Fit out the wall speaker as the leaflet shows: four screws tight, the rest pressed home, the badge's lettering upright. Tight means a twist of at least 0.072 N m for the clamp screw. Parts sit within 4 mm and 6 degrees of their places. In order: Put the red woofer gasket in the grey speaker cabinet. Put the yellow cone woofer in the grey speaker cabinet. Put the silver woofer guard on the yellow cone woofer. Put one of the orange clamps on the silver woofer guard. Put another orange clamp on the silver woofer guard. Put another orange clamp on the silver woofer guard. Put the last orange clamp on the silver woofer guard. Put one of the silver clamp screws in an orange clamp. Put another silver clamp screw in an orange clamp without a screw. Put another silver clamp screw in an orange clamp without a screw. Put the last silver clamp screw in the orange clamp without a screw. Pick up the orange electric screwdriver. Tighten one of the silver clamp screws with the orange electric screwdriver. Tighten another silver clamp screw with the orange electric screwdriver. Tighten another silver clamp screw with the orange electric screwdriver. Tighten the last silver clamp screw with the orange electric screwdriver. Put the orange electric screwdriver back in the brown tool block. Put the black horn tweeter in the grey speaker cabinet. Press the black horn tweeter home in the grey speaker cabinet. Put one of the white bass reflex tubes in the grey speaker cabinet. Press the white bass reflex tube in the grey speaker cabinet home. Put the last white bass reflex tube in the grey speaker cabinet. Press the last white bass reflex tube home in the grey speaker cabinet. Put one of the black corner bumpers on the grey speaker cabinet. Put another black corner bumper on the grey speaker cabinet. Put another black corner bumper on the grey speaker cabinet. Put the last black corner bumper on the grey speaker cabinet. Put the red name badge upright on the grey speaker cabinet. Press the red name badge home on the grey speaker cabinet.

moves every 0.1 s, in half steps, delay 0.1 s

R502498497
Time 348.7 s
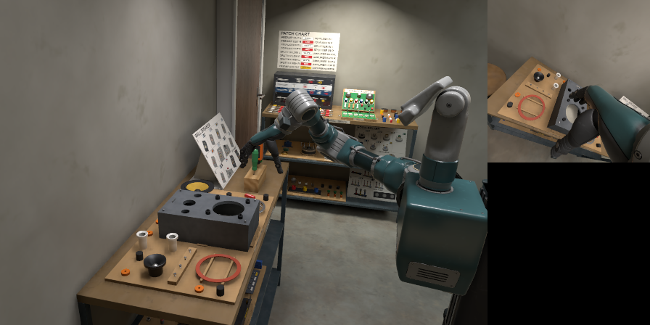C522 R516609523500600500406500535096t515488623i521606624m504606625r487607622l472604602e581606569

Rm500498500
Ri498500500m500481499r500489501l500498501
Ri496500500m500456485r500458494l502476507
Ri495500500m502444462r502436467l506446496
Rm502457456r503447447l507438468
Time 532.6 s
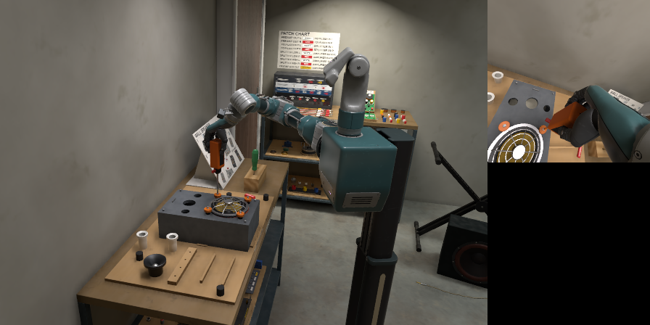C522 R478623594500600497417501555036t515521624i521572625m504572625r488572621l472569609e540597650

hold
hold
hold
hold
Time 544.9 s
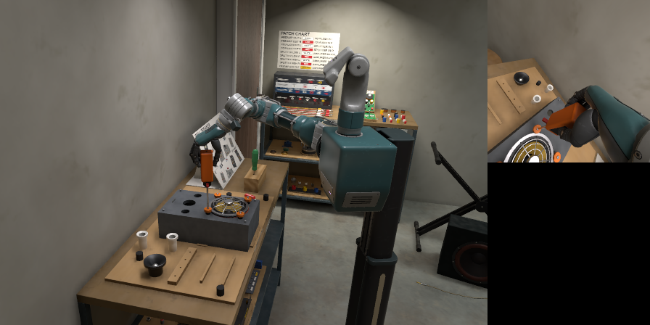C522 R471623564498600507401499488036t514520624i521571625m504572626r488572620l472569609e523595640

hold
hold
Rt508534490i500486496r500493498
hold
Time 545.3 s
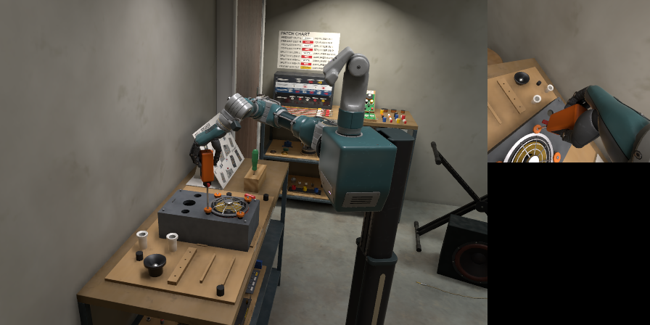C522 R471623564498600508401499487036t508519624i521568625m505572626r488573621l472569609e523595640

Rt516536490i499490497
Rt520536490
Rt524537489
R498504499
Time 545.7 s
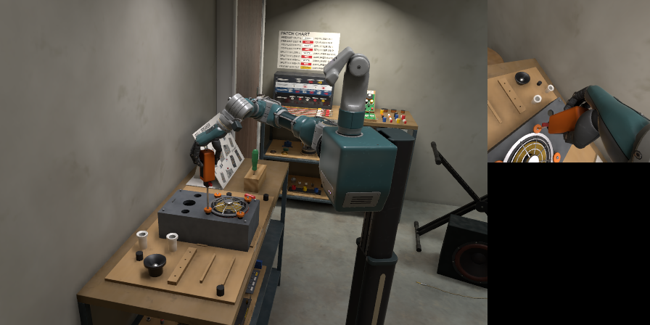C522 R472623564497600508401498486035t502518623i521565624m506572625r487574621l472569609e524596640

R498498499500508500500t526538488m498491497
R497492498500504500500
R498490496500492500500
R501490496500478500500
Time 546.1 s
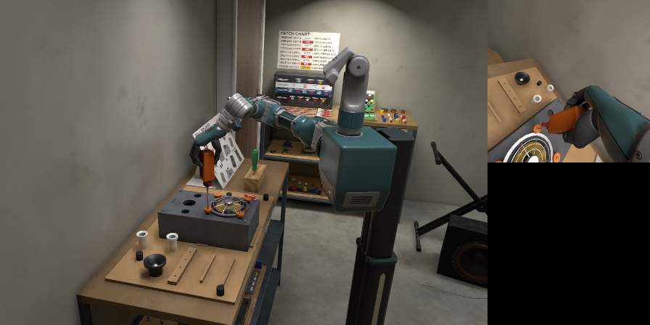C522 R471623564498600508401499485036t504518624i522566624m505572625r487574620l472569609e524595640

R504490498500470503500
R505490497500466503500t522538487i498489497
R504490495500466503500
R502490497499466502500t517536488i498485496r501493498e526500518
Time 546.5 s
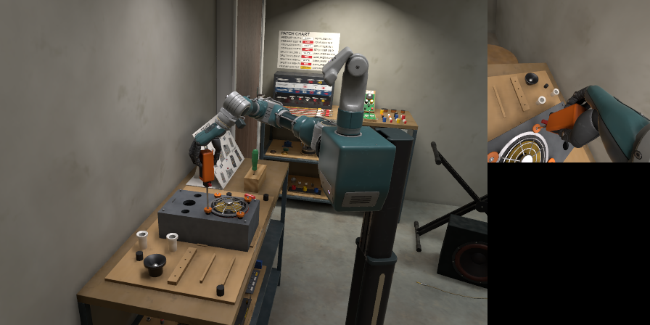C522 R472623564497600507407499464037t513520624i521570625m505573625r487572620l472569609e527597643

R502490497499466502500
R504490498500466503500t510534488i499482495m499490497
R505490497500468503500t507532489
R505488497499472502500t503531489r501496499
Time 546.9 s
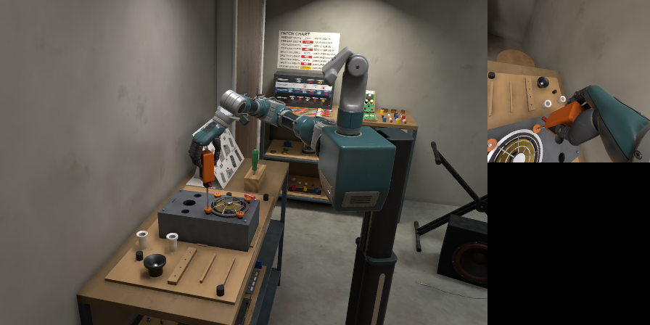C522 R472623564495600506419500442035t523522624i520573625m504572625r487568620l472569609e531597645

R505486497499476502500t500531490i499480494m500492497
R506482499499482502500t497531490i500479494m501493498
R506488499500490500500t495530490r500498500
R503492500t493530490
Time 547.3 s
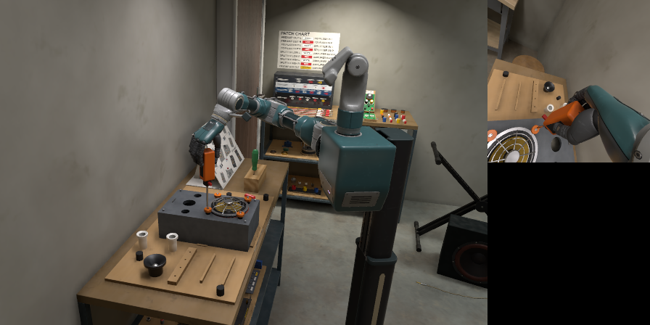C522 R472621564493600505431499428034t527523624i519573625m503570625r487565619l472569609e532598646

R501494498
Rt493530490r501497499
hold
Rt493530490m501492497
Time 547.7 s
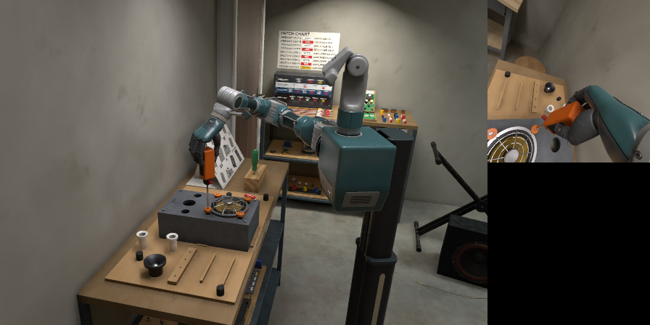C522 R472620564494600504432499427035t523522624i520573625m503571626r487567620l472569609e532598646

hold
R511496496500496500500t493531490i500480494
R525494491500490500500
R551490487502478501500
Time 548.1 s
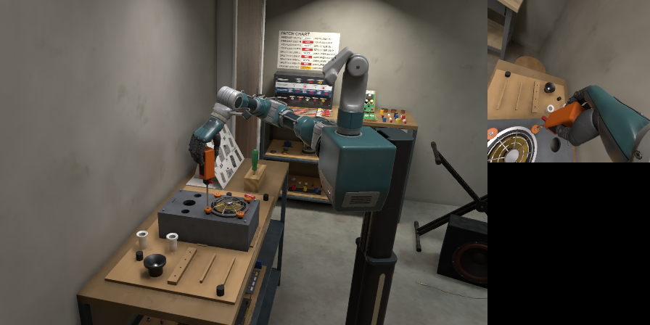C522 R472620564494600504432499427036t520521625i521572625m504572625r487568620l472569609e532598646

R579484484500466503500
R600480480499458502500
R606480479500454500500
R595486480500458500500t497533489i499483495m500491497
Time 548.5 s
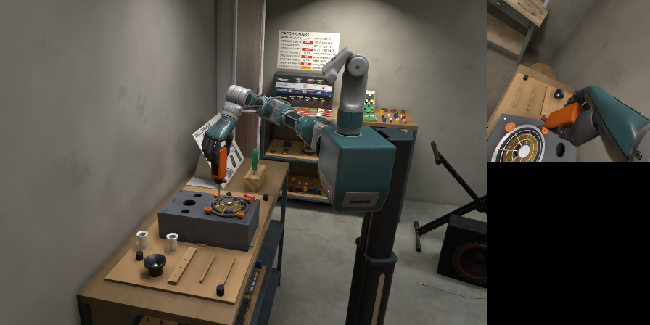C522 R486618561492600503449498414036t517521625i521571625m504572625r487569620l472569609e537598649

R574496487498464499500
R547506492498472499500
R525514494500480497500
R511512496501488498500
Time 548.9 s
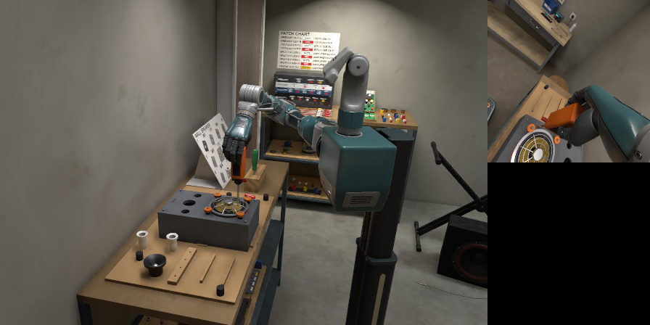C522 R501617558491600500474498404036t516521625i521571625m503572625r487570620l472569609e542598651

R505506497
hold
hold
hold
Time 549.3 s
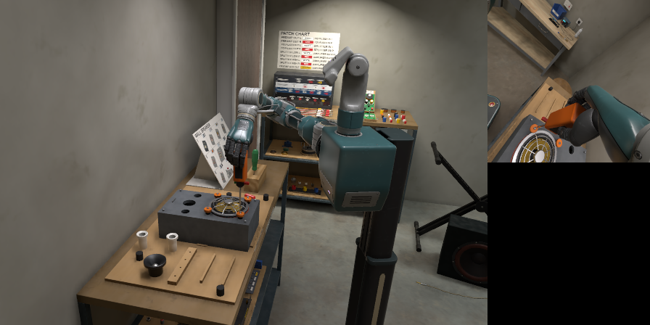C522 R502619558492600500477498403036t516521625i521571625m503572625r487570620l472569609e542599651

R503500500
R504502501
R504506501
R504506498
hold
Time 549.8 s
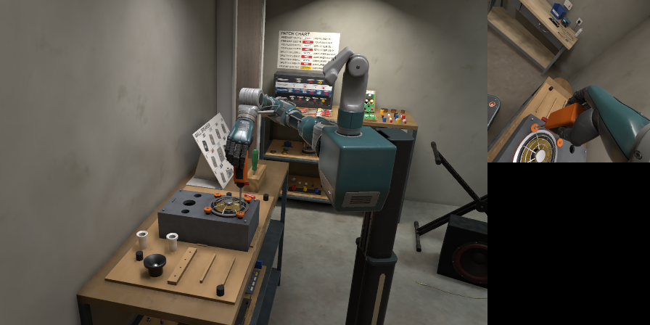C522 R502620559492600500477498403036t516521625i521571625m503572625r487570620l472569609e543599651

hold
Rt497533489r502494498
hold
hold
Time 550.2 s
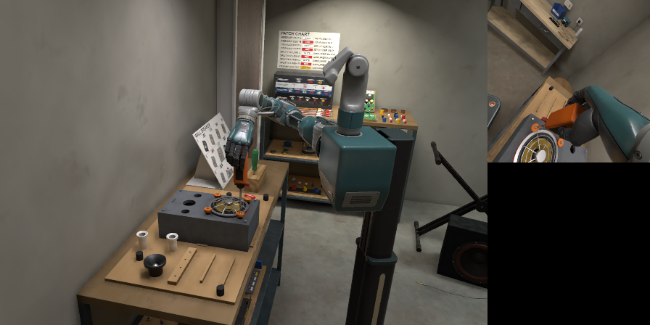C522 R502620559492600500477498403036t515521625i521571625m503572625r487570620l472569609e543599651

R504502498
R504504498
R504504498
hold
